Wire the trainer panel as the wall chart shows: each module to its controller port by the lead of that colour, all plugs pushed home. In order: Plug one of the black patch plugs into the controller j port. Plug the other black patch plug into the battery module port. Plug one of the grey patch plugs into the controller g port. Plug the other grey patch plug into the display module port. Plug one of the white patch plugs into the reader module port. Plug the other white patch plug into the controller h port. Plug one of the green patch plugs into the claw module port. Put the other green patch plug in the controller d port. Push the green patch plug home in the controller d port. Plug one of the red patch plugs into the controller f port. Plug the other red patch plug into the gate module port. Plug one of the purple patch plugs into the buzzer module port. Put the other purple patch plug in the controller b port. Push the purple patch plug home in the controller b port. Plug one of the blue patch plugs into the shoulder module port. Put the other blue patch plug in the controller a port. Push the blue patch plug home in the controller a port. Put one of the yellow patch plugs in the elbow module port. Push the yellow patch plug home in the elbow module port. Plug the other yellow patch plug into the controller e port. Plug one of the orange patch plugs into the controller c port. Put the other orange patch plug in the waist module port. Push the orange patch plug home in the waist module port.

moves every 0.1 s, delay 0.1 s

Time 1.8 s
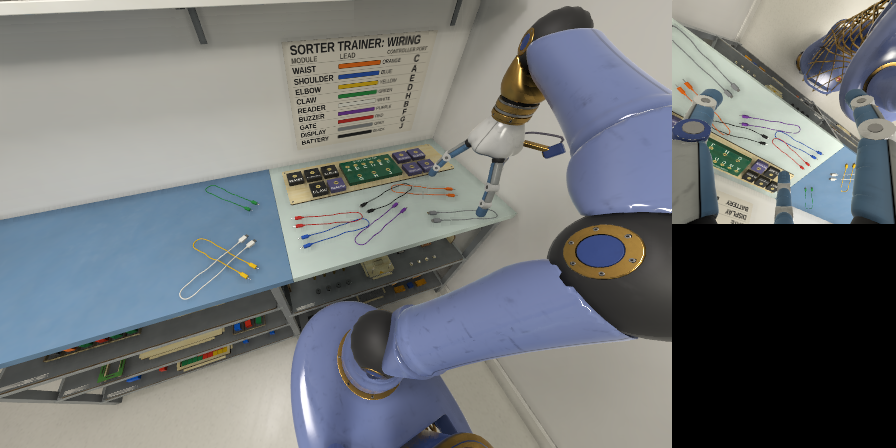C550 R575582348500600500410500455142t500418647i571541647m429541647e557539271

hold
B500497499
B501489496
B502479492
B503469489
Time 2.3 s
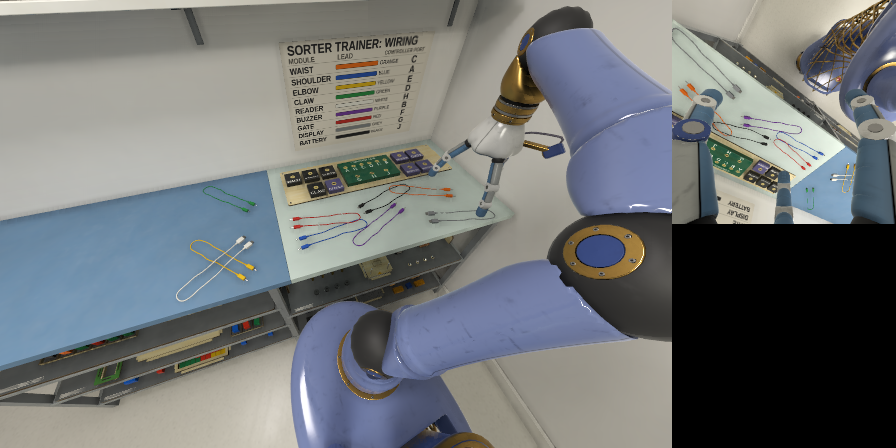C550 R575582348500600500410500456142t500418647i571541647m429541647e557539271

B504461486
B505454483
B505449481
B505447481
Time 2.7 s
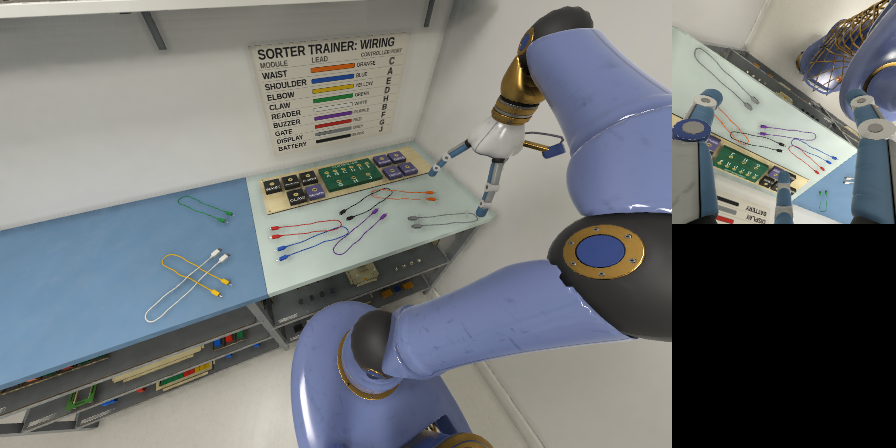C550 R575582348500600500410500456142t500418647i571541647m429541647e555539270

B505447481
B505450482
B504455483
B504461486
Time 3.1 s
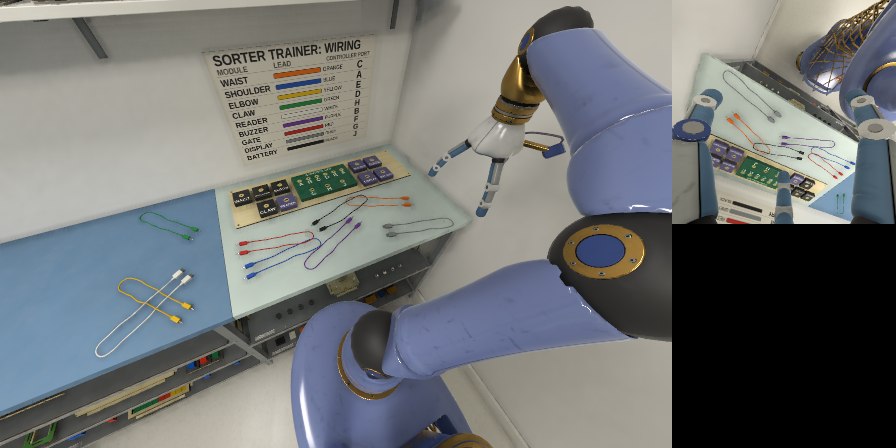C550 R575582348500600500410500456142t500418647i571541647m429541647e555539270

B503470489
B502480493
B501491497
hold
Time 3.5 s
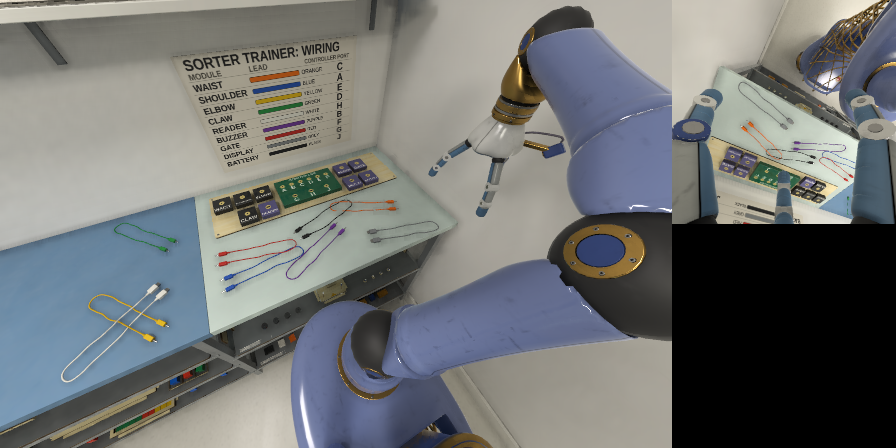C550 R575582348500600500410500456142t500418647i571541647m429541647e557539271

hold
hold
hold
hold
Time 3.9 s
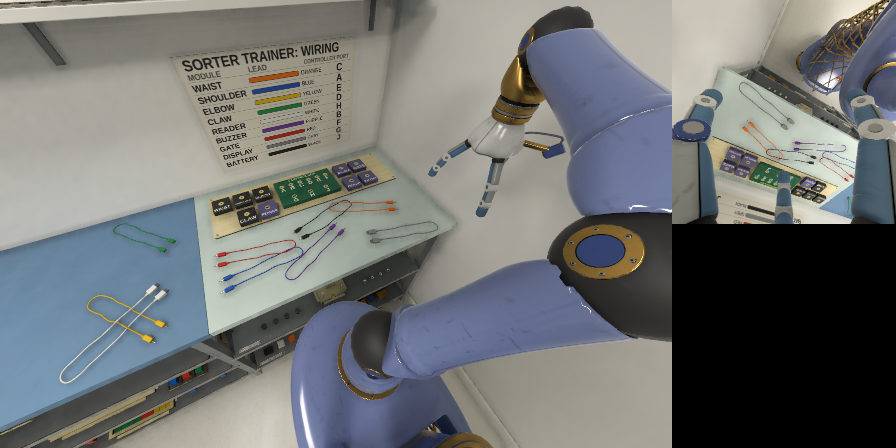C550 R575582348500600500410500456142t500418647i571541647m429541647e557539271

Rt500502499i499500499m501500499
Rt500504501i493496502m507496502
Rt500522507i485491505m515491505
Rt500522506i485491504m515491504
Rt500522505i485491504m515491504
Rt500527501i485491502m515491502
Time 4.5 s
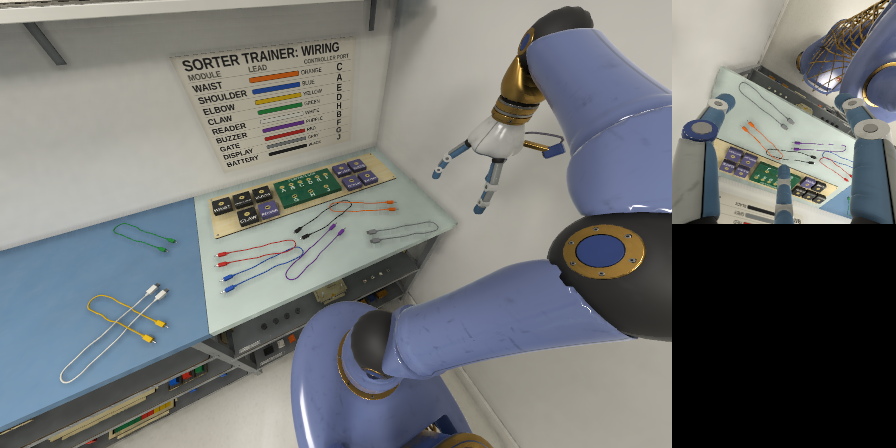C550 R575582348500600500410500456118t500435652i559534650m441534650e557539271

Rt500529498i485491501m515491501
Rt500529496i485491501m515491501
Rt500528492i485491499m515491499
Rt500526489i485492498m515492498
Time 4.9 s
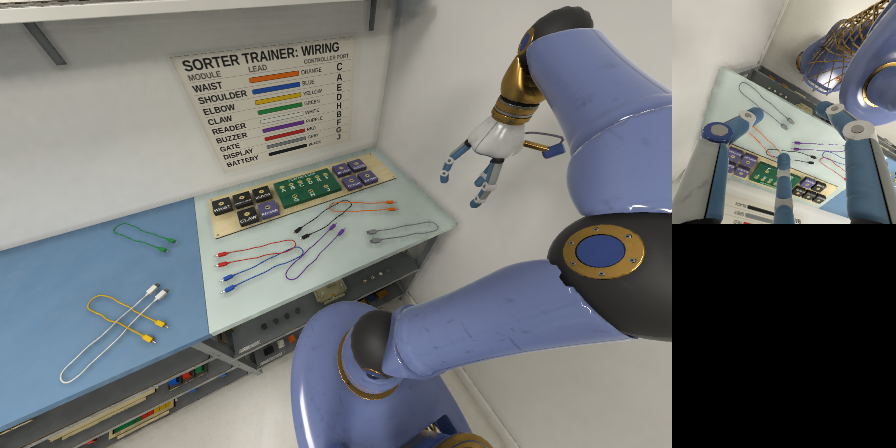C550 R575582348500600500410500456070t500468651i542524652m458524652e557539271

Rt500525487i485492497m515492497
Rt500523484i485492496m515492496
Rt500521482i486492496m514492496
R498498501500501500500t500518483
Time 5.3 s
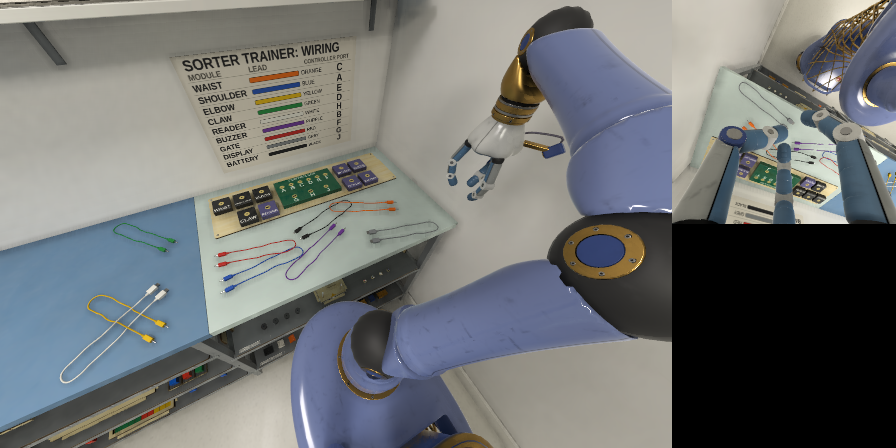C550 R575582348500600500410500456022t500500637i524514650m476514650e557539271

R495493502501504498500t500514485
R489486503503508496500t500512483
R482480505504512495500t500511487e480492499
R474476509505516494500t500507490e475491502
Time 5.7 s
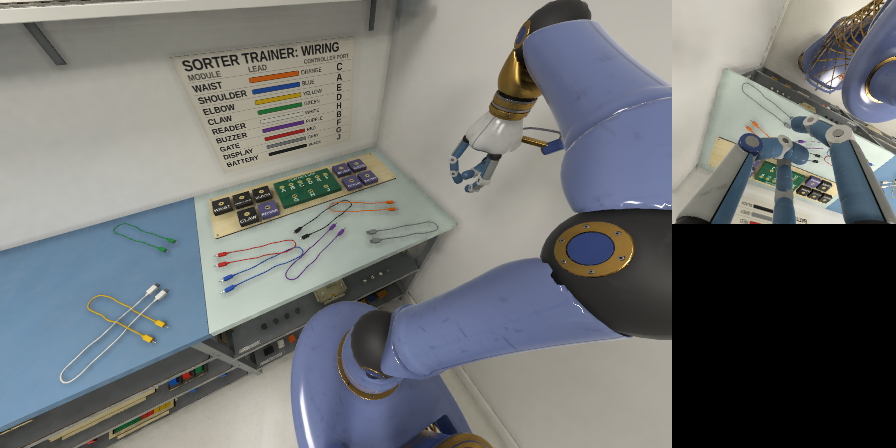C550 R572579349503600502408503461021t500521616i515509647m485509647e554537271

R466475513505520493500t500503494
R458476516506523493500
R450481521507526493500t500500497e456489514
R444489526506528493500t500500496e450492521
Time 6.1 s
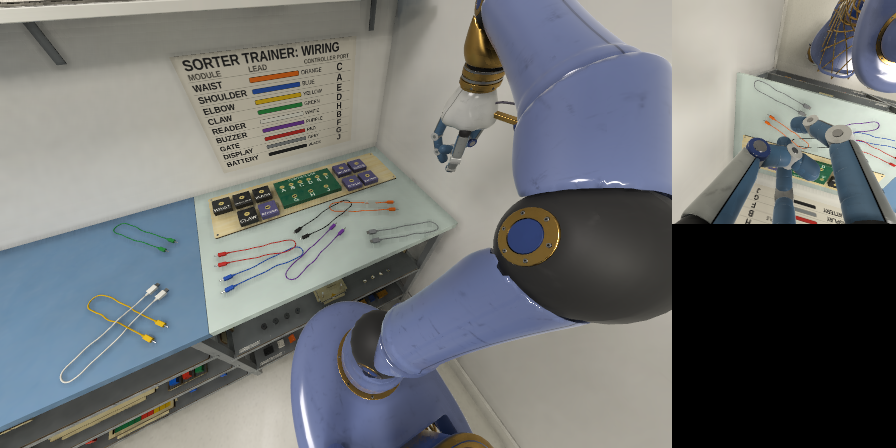C550 R559569354514599507402515489025t500527605i515509647m485509647e541533273

R438502532505529494500t500500496e449496530
R435517537505531495500t500500496e452501537
R436534540503532497500t500500498e457506545
R437549541501533499500e463513552
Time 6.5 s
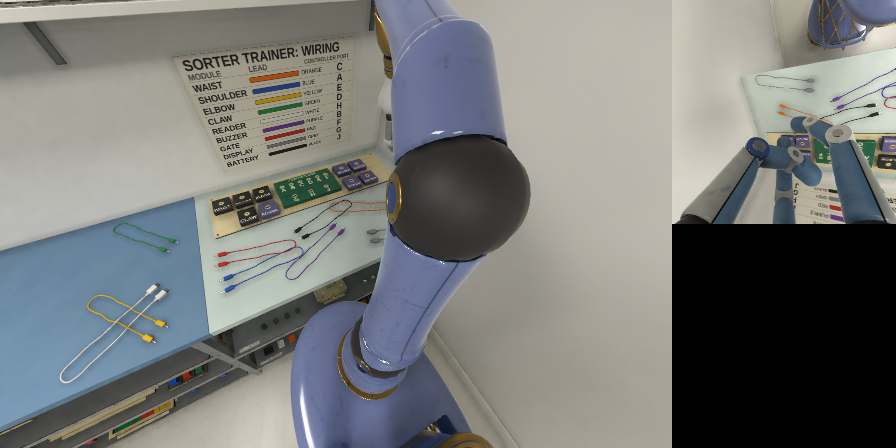C550 R534569367527596506408524532025t500528601i515509647m485509647e520531285

R442565539499535502500t500500501e471519557
R447577534497537504500e480525560
R453584527494539505500t500501502e491530561
R459586520491540506500t500501502e502534561
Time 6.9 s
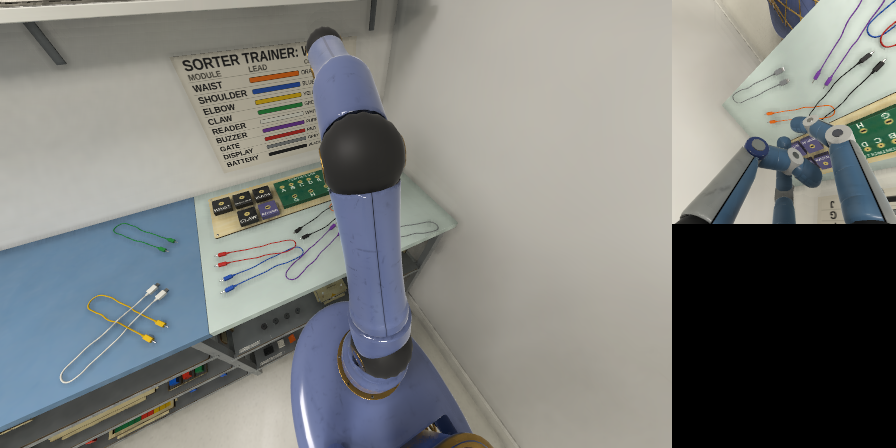C550 R509595383526596490435525572026t500528600i515509647m485509647e507539309

R463583513489541507500e511537557
R467576506487541508500e520539551
R469566501485541508500e527540545
R472553499483540508500e531540538
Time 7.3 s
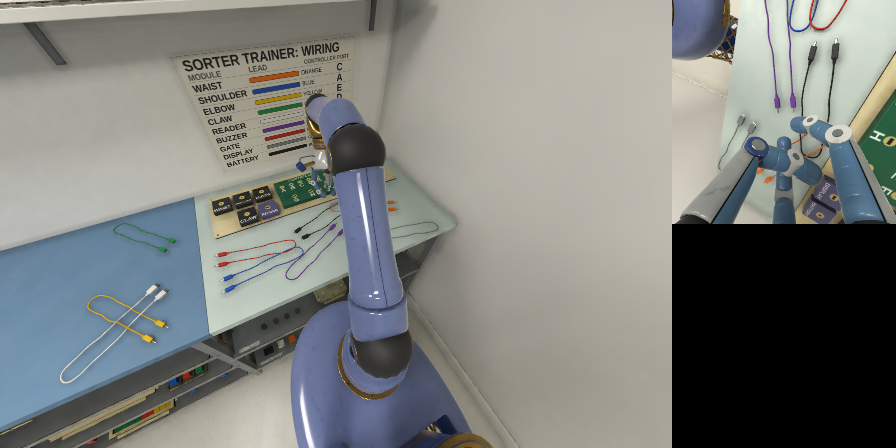C550 R492630388506593464484537592026t500529602i515509647m485509647e510555333

R475541499482537508500e533538531
R478529500481534508500e533536525
R482519501482530507500e532532519
R486511502483526506500e530528513
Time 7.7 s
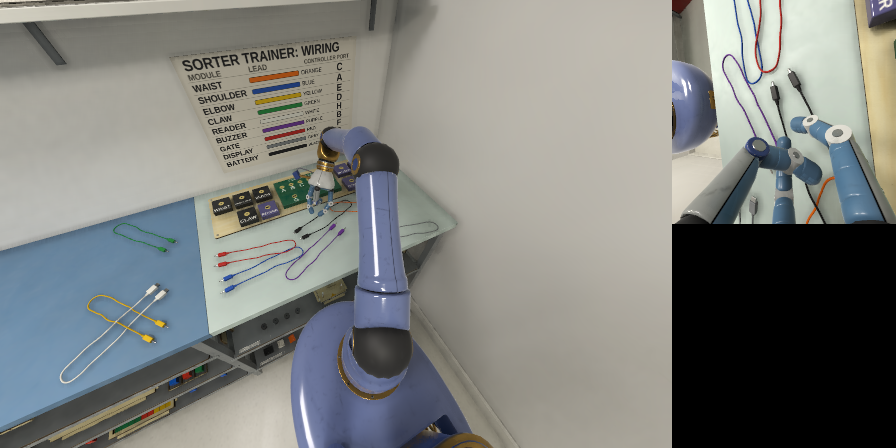C550 R480648387473580446526560576026t500529602i515509647m485509647e522572347

R490505503486521506500e525523509
R493502504489516505500e520518505
R496501503492511503500e514512503
R498500501496506502500e508506502
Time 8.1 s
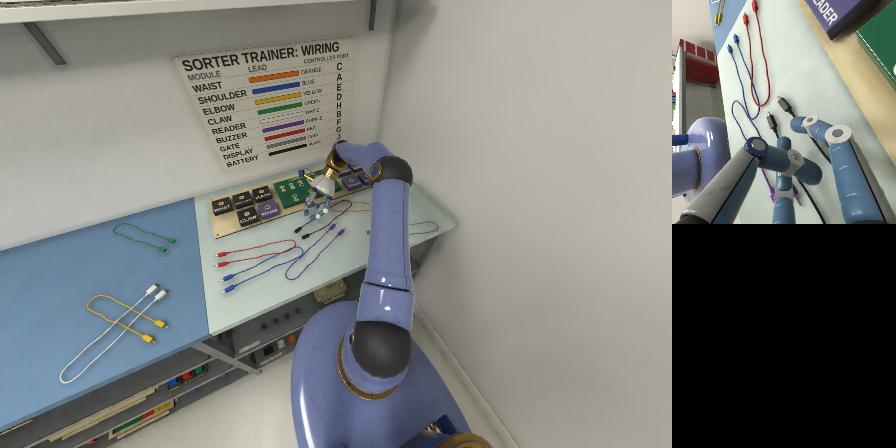C550 R475651388450565443541576550026t500529602i515509647m485509647e532582352

hold
R500499500
R500499500500500500500
hold
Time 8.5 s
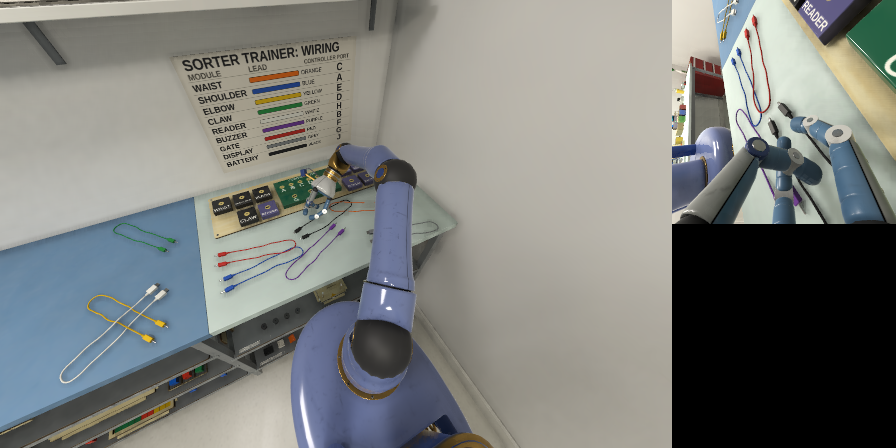C550 R474651389446562443542579545026t500529602i515509647m485509647e534584352

R502499499
R506495496501503499500
R511492493501506498500
R516490488502509498500
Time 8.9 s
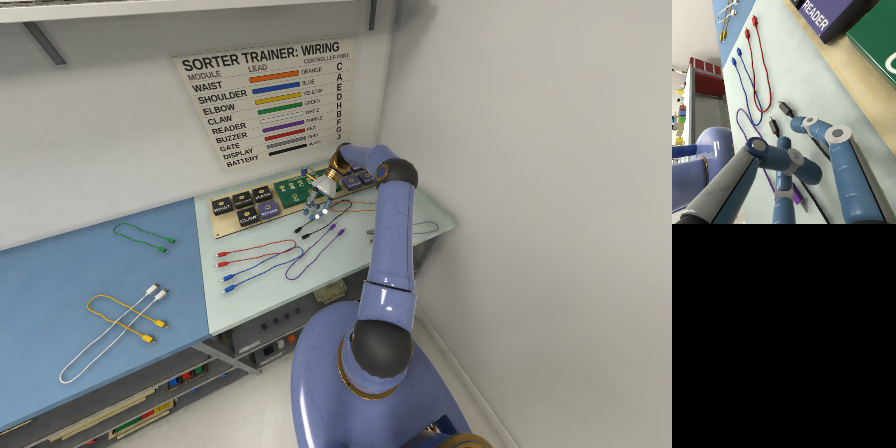C550 R475650388445562444543578544026t500529603i515509647m485509647e535582351

R517492485502511498500
R515497486502509498500
R511502490501505498500
R506503495
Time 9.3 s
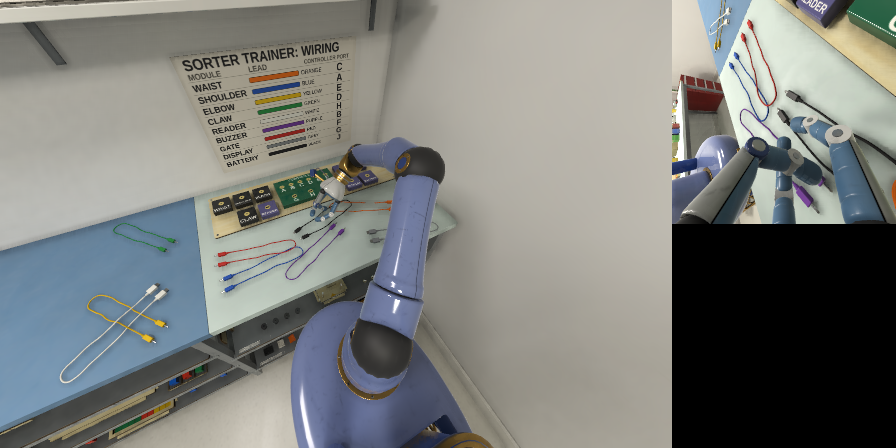C550 R482647383440565454551576540026t500529602i515509647m485509647e543570343

hold
hold
hold
hold
hold
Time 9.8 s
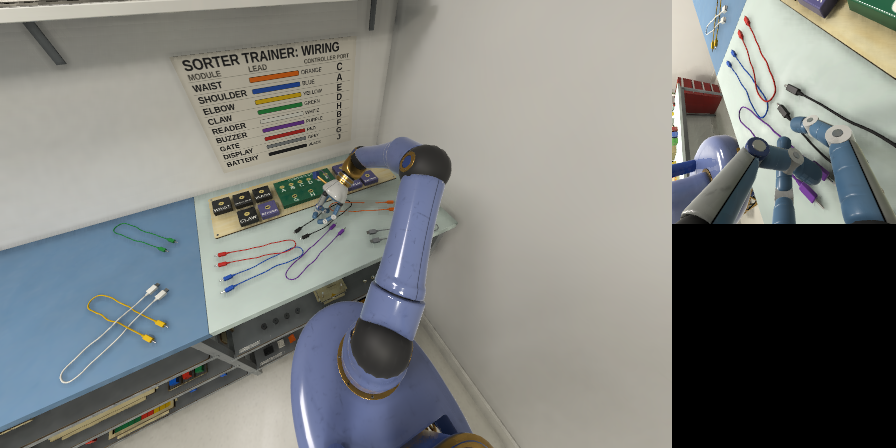C550 R483648382440566455553575540026t500529602i515509647m485509647e544568342

hold
hold
hold
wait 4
R492504492
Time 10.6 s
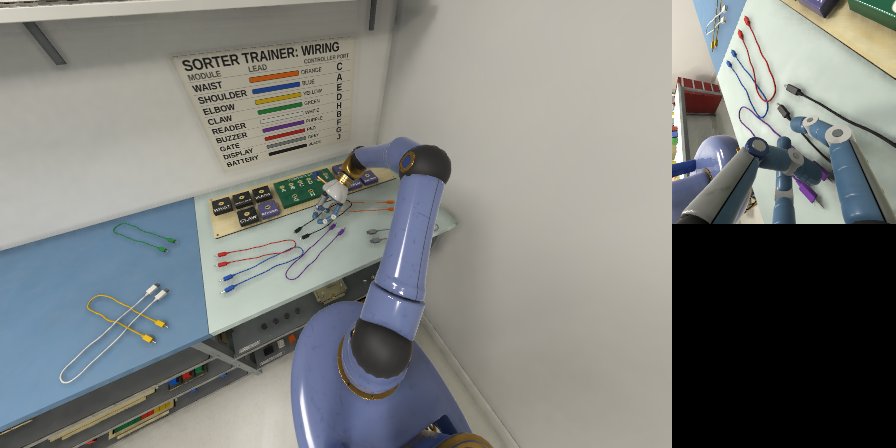C550 R483648382440566455553575540026t500529602i515509647m485509647e544568342

R485508485
R480509483
R480509486
R486510490
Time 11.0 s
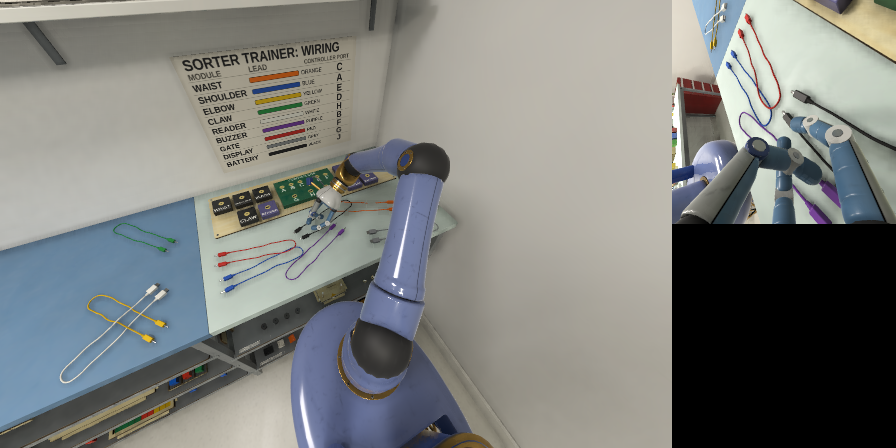C550 R477651376440566455553575540026t500529603i515509647m485509647e542567341

R494510495
R498507498
hold
hold
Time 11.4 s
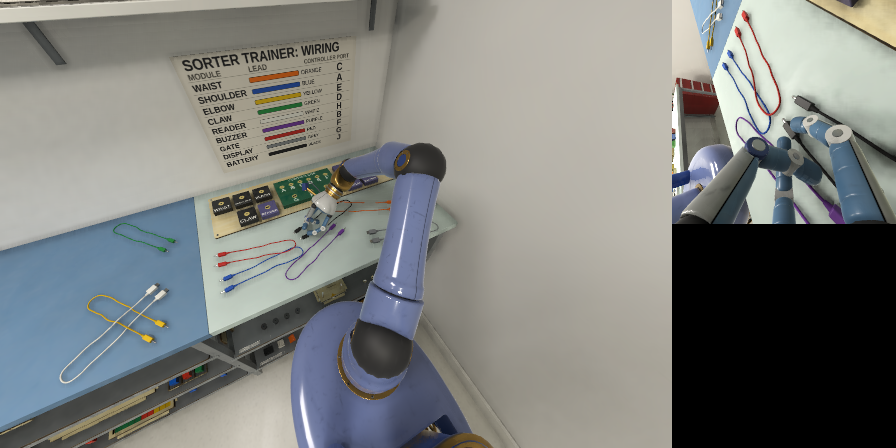C550 R474655374440566455553575540026t500529602i515509647m485509647e541568342

hold
hold
hold
R500501500
R500502500
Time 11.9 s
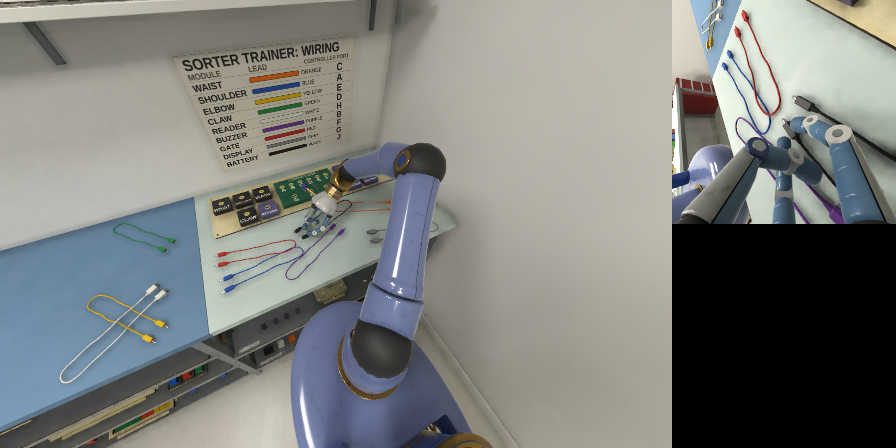C550 R474655374440566455553575540026t500529602i515509647m485509647e541568342

R500503500
R501503500
R501503500
R500503500
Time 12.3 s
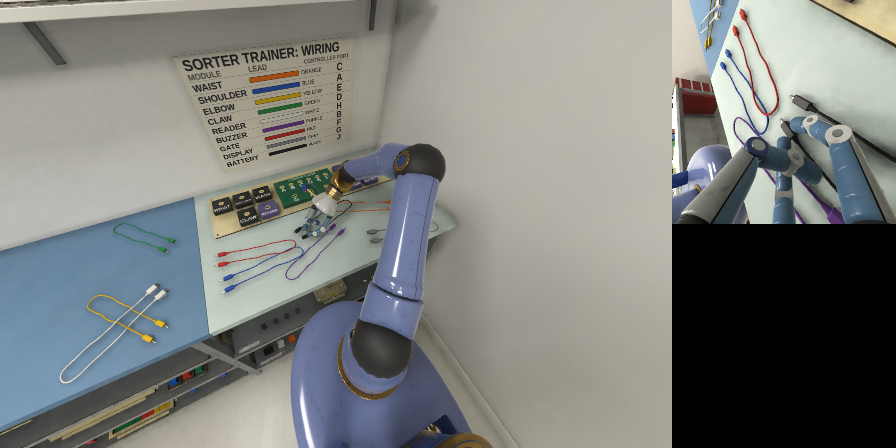C550 R474656374440566455553575540026t500529603i515509647m485509647e541568342

R500503500
R500503500
R500503500m499503501
R499504500m498506502
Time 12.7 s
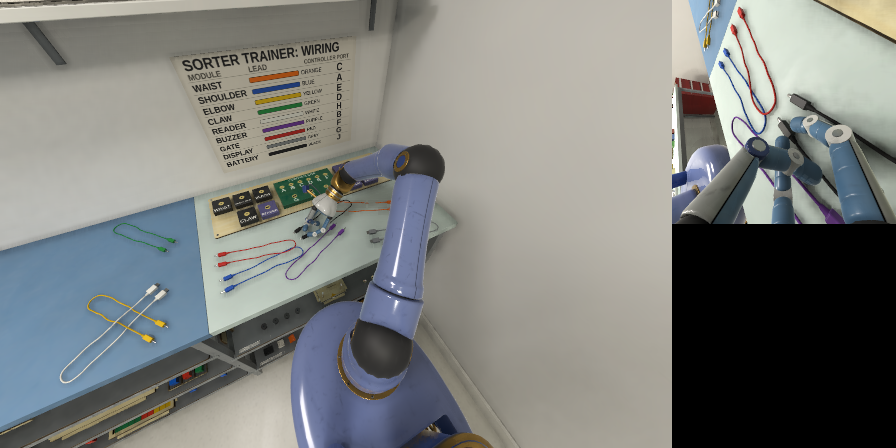C550 R474657374440566455553575540025t500529602i515509647m486506646e541569343

R500499500m497509502
Rm496514504
Rm495517504
R500501500m495517504
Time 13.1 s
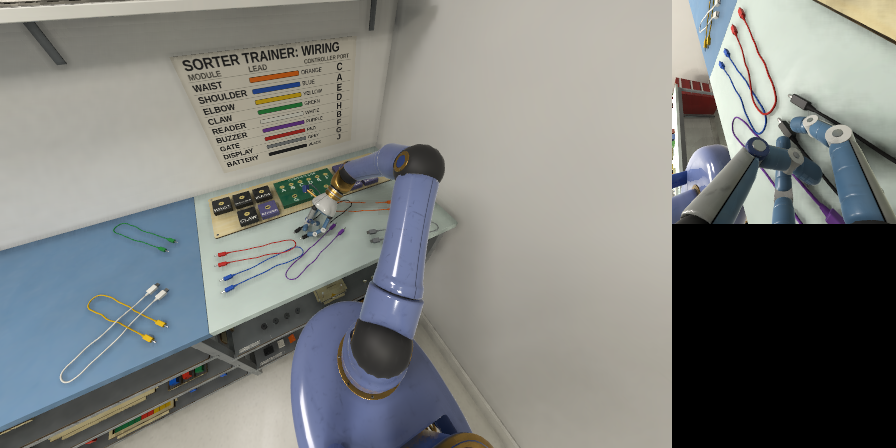C550 R474657374440566455553575540025t500529603i515509647m486508646e541569343

Rm494516504
Rm494516504
R500502500500500498500m493516504
R500503500499500493500
R499503501499499489500m492516504
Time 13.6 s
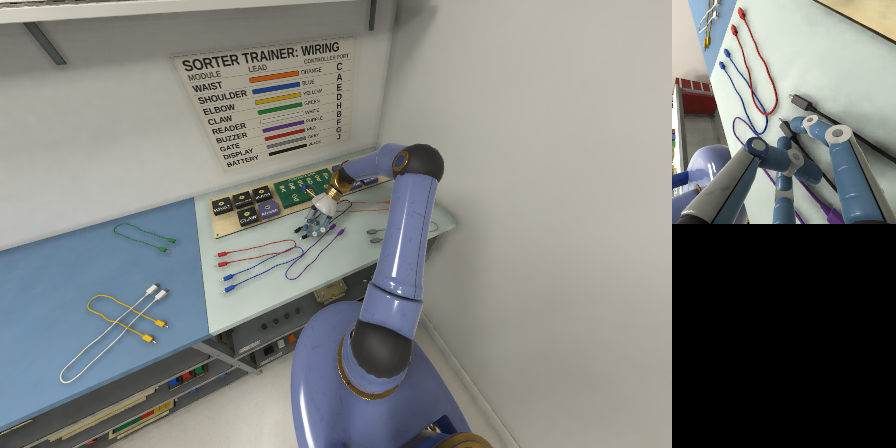C550 R474657374441567454554574539026t500529602i515509647m486509646e540568343

R499502501499499491500m491516504
hold
hold
Rm491515504
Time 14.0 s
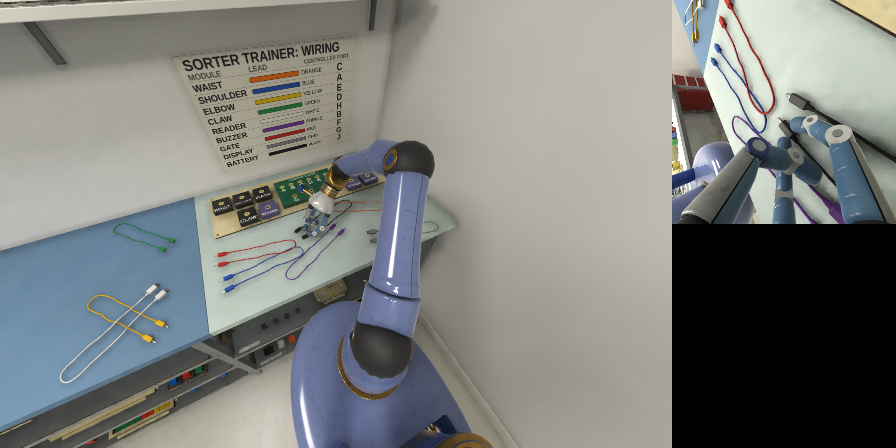C550 R474657374448571453561569538026t500529603i515509647m485509647e535567343

hold
R501500500m492514504
R500497500501500500500m492513504
R499497501506500502500m494512503
R497499503509500503500m502499499
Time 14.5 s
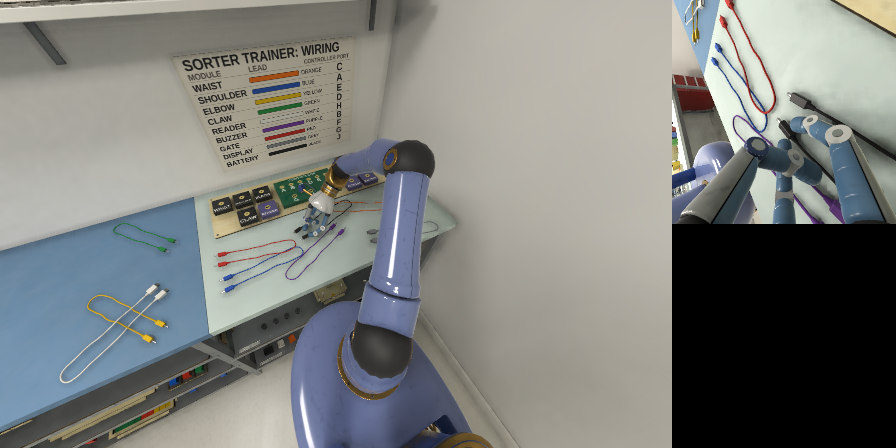C550 R474656374448572453561569539032t500529602i515509647m479517650e535566342

R497499503506500503500m506490497
R497501503502500501500m506489497
R498503502m505492498
R499504501
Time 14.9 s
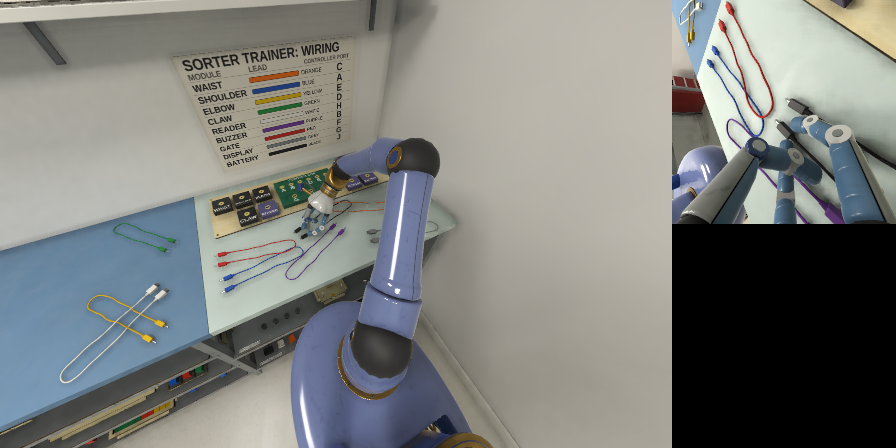C550 R473656375446574459559568544029t500529602i515509647m482513648e536564341

R500503500
Rm501499499
hold
hold
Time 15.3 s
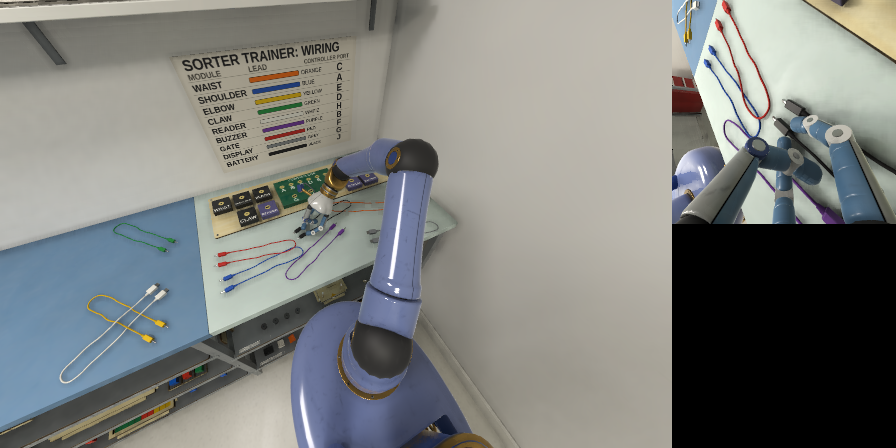C550 R473657376446574459559568544026t500529603i515509647m485509647e536565341

Ri492495499m508495499
Ri487492493m513492493
Ri487492493m513492493
Ri487493492m513493492
Ri487494491m513494491
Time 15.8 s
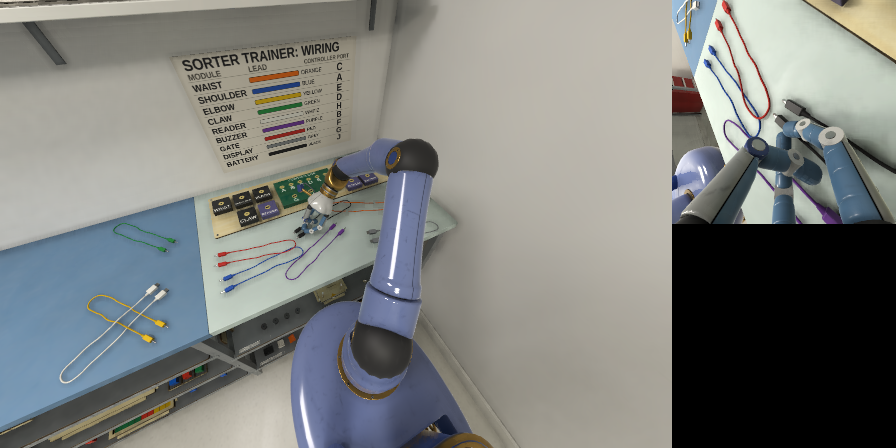C550 R472657376446574459559568544012t500529602i506502643m494502643e536565341

Ri487495491m513495491
Rt500499499i486496491m513495491
Rt500499498i486497491m514496491
Rt500499497
Ri486497491m514497491
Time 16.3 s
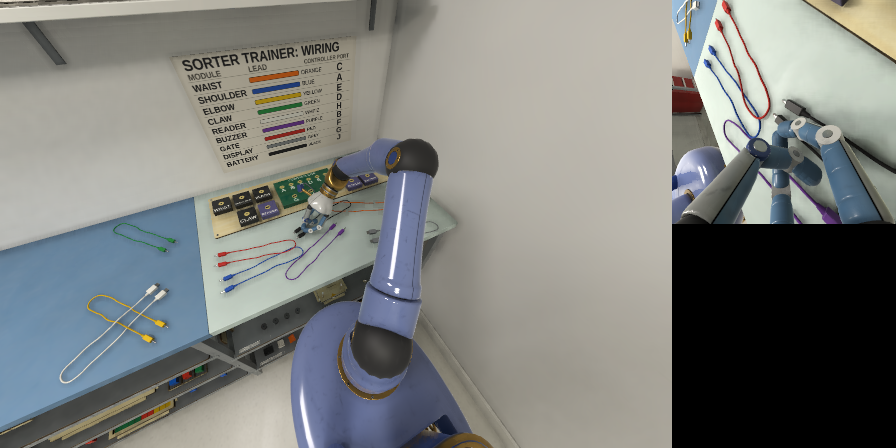C550 R472657376446574459559568544011t500528601i505497641m495497641e536565341

Rt500500499
Ri486498491m514498491
R500499500t500500501
R500493500t500500502m514498491
R500488499
R499490499i485498490
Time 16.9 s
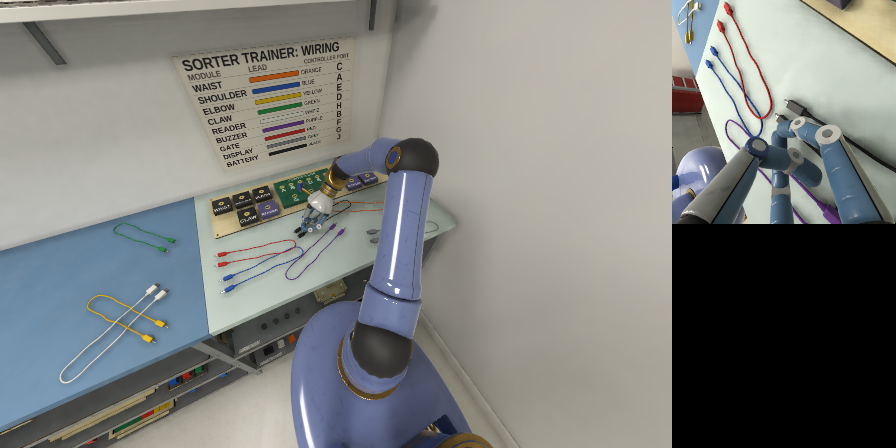C550 R472655376446574459559568544011t500528601i505497640m495497640e536565341

Rt500500498
Rm514498491
hold
Ri505509506m495509506
Ri509512506m491512506
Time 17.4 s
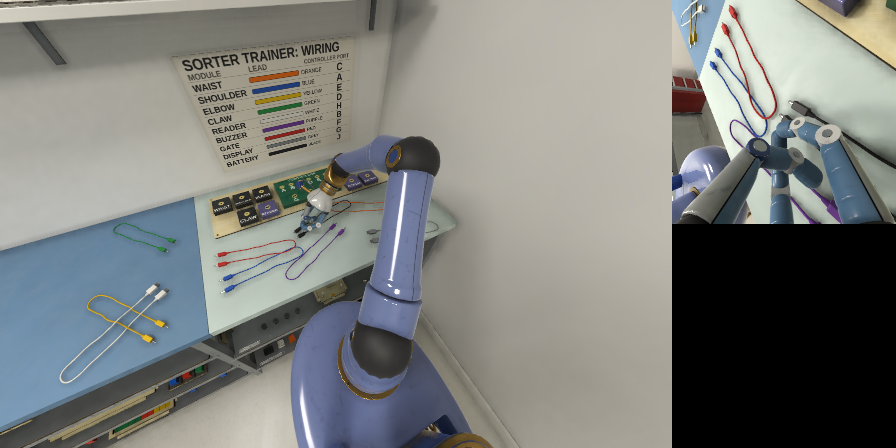C550 R472654375446574459559568544011t500528599i505496640m495496640e536563340

Rt500500501
Ri508507503m492507503
Rt500500502
Rt500500502
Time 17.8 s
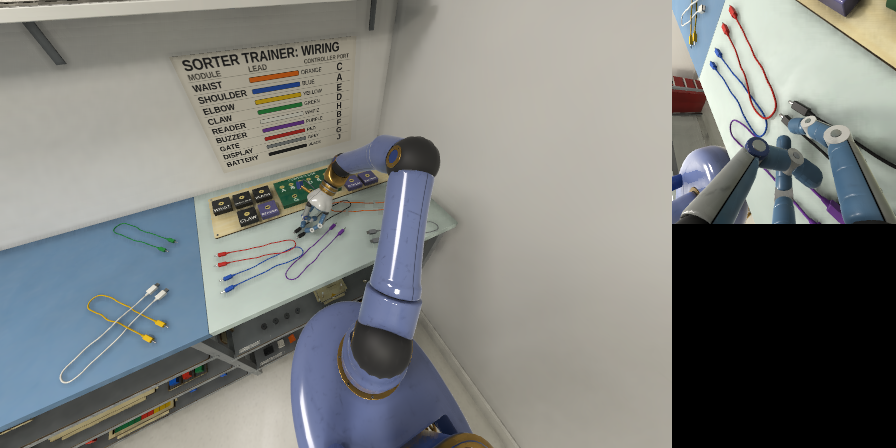C550 R472654375446574459559568544023t500528600i513508646m487508646e536563340

hold
Rt500500498
hold
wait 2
R508493506
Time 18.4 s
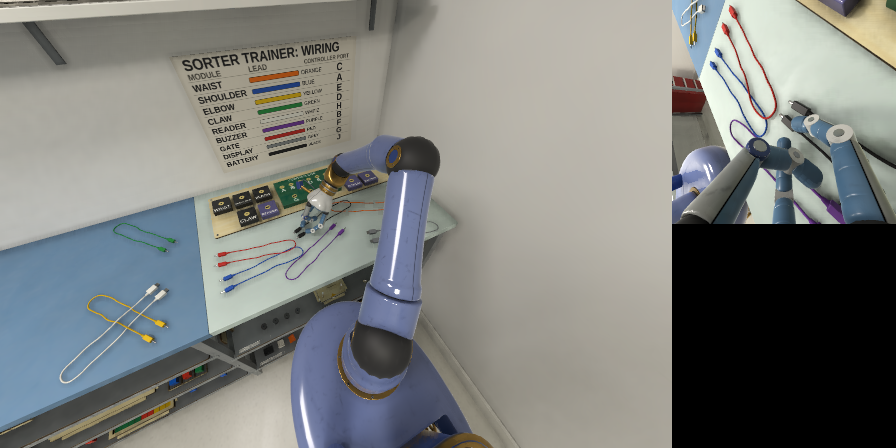C550 R472654375446574459559568544027t500528599i516509647m484509647e536563340

R515486512t500500501
R519485515
R518488514t500500502
R512493509t500500502
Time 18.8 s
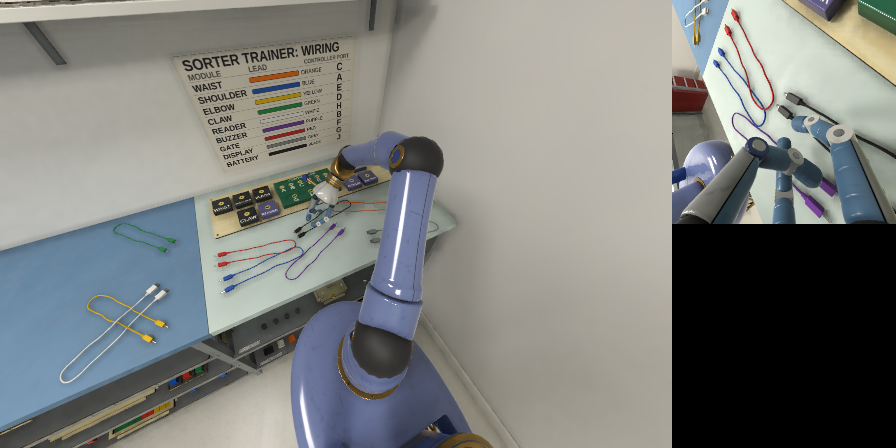C550 R478649380446574459559568544027t500528600i516509647m484509647e537563339

hold
hold
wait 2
Ri499499500m501499500
hold
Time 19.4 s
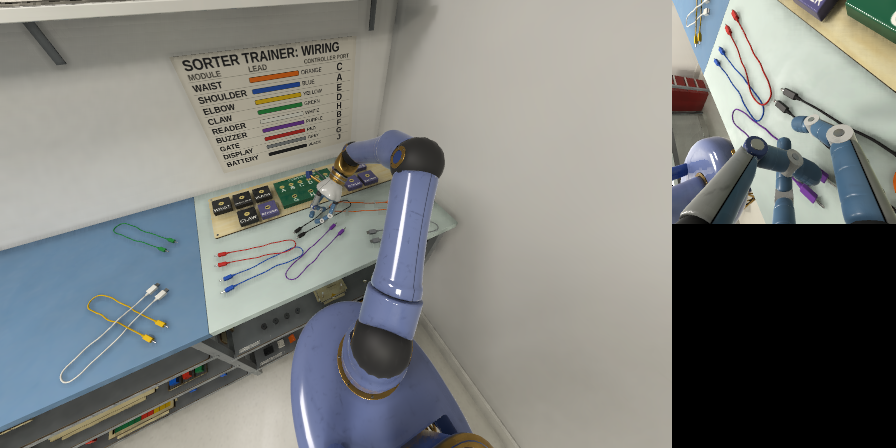C550 R480648382446574459559568544028t500528602i516509647m484509647e538563340

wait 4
R500499500
hold
hold
hold
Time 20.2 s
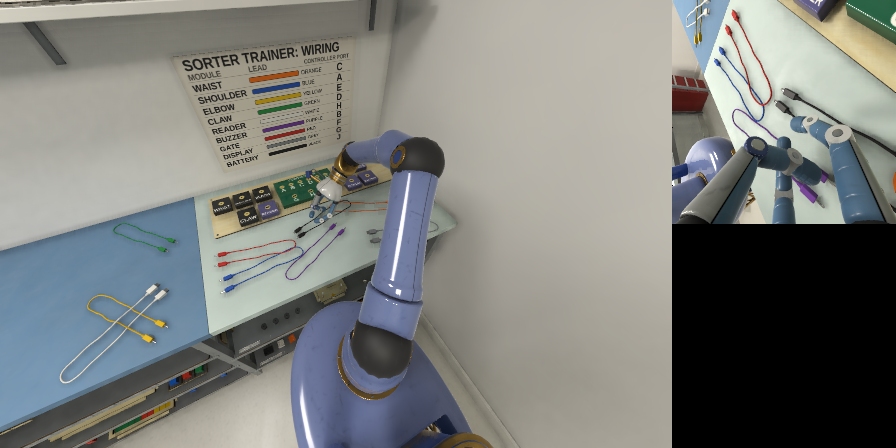C550 R480648382446574459559568544026t500528602i515508647m485509647e538563340

R498504500502498498500
R497508499505496495500
R497510499505495494500
R497510498505496494500
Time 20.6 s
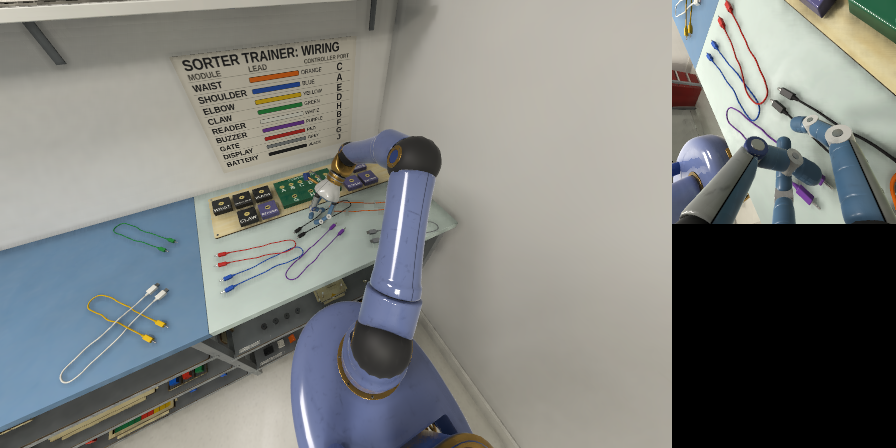C550 R480650382451578460560563549026t500528602i515508647m485509647e536563339

R491513492
R485515486
R489514489e499502502
R496510496e502504503
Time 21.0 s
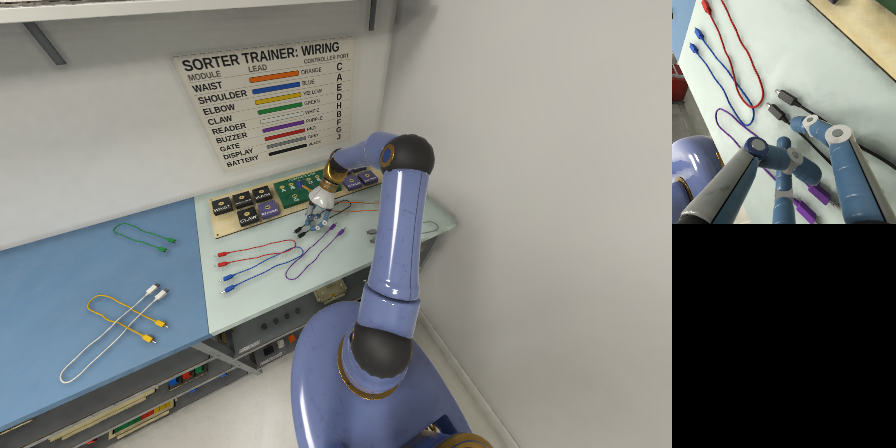C550 R475656378455581462561559553026t500528602i515508647m485508647e533562339

R500507499
R501505500
R501503500
hold
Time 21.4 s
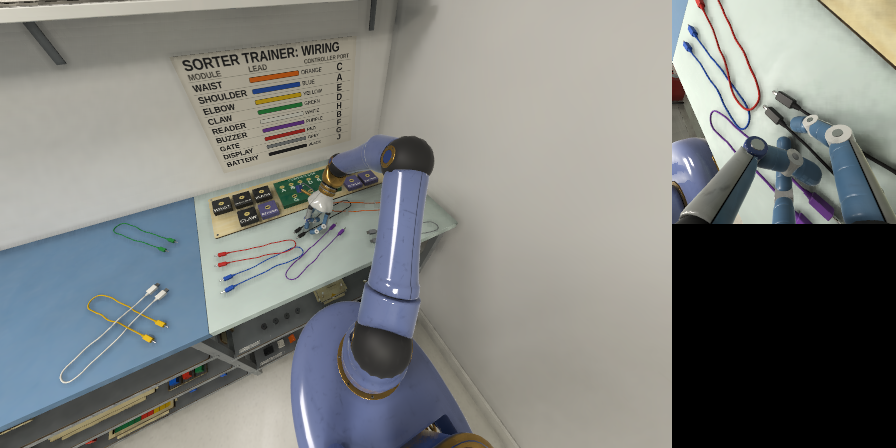C550 R475659378455581462561559553026t500528602i515508647m485509647e534563340

hold
hold
R502499494
R504499489
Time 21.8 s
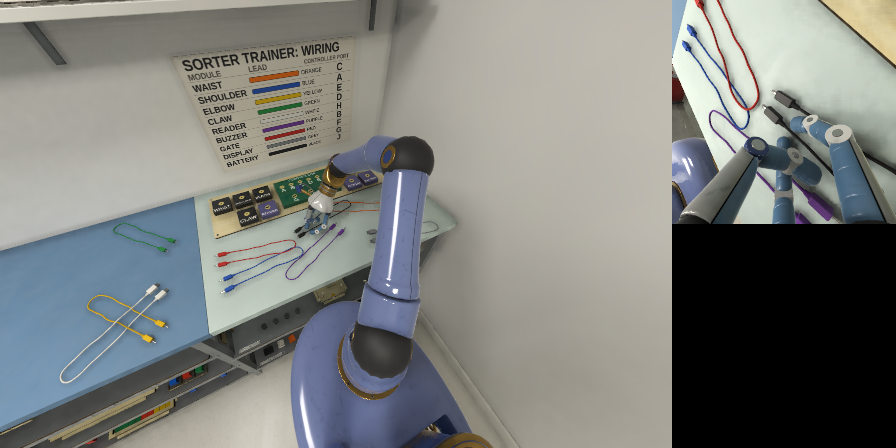C550 R475659377455581462561559553026t500528602i515508647m485509647e534563340

R506499486
R506500486
R506500487
R505499489500499500500
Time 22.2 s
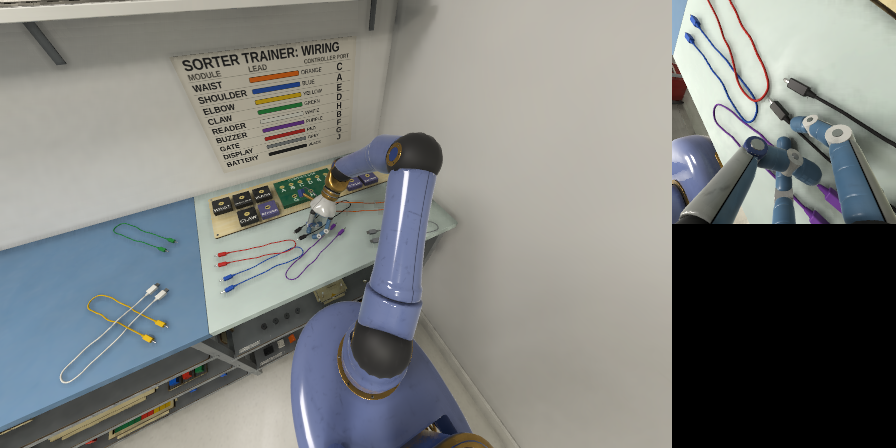C550 R478659372455581462561559553026t500528602i515508647m485509647e535560337

R502496495
R500492500
R500489502499503501500
R501488502498507502500
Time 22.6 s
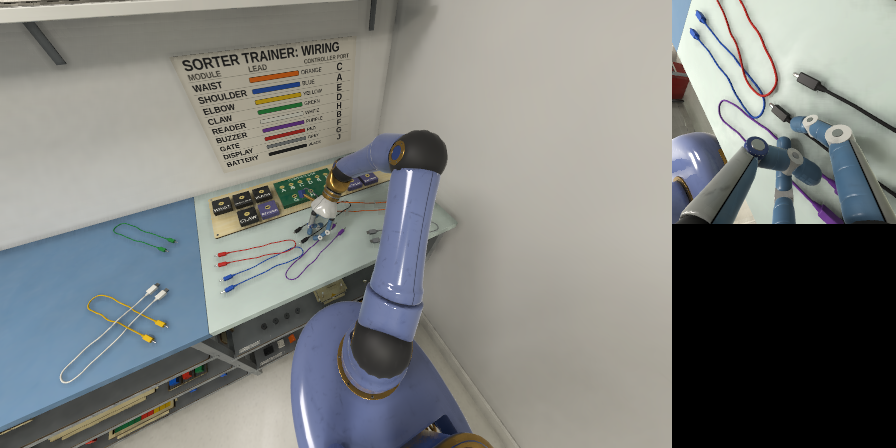C550 R479657370455581462561559553026t500528602i515508647m485508647e536558335

R503488503497510504500
R505489504496513505500
R507491504496514506500
R507492504496514506500
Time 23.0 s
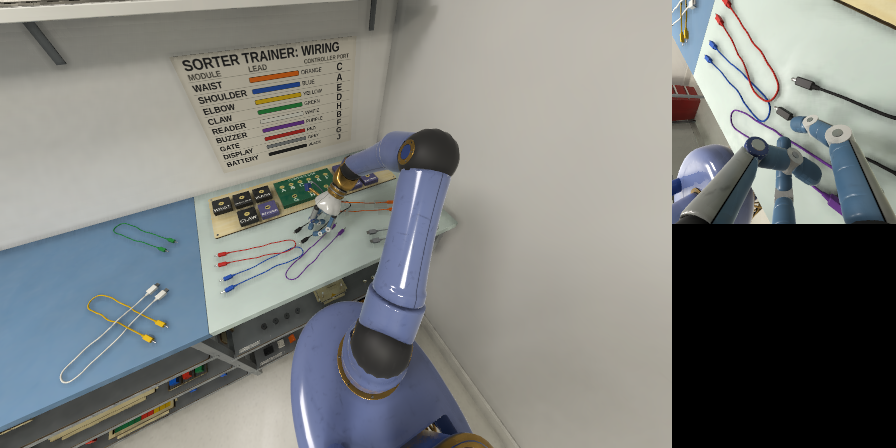C550 R480652371445576466565565540026t500528602i515508647m485508647e539556332

R507493505497515506500
R507494505497514506500e517499491
R507496506498511505500
R506499506499507504500
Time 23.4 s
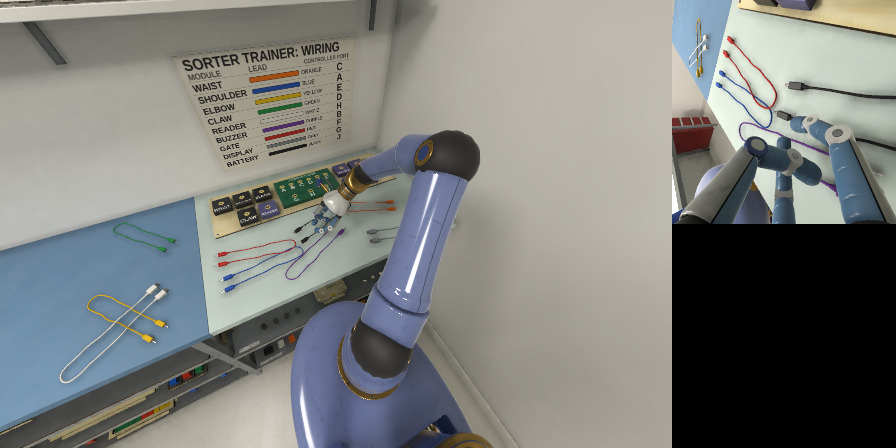C550 R482649374433570476566572524026t500528602i515508647m485508647e545554329

R503500505500504502500
R501500502
hold
hold
hold
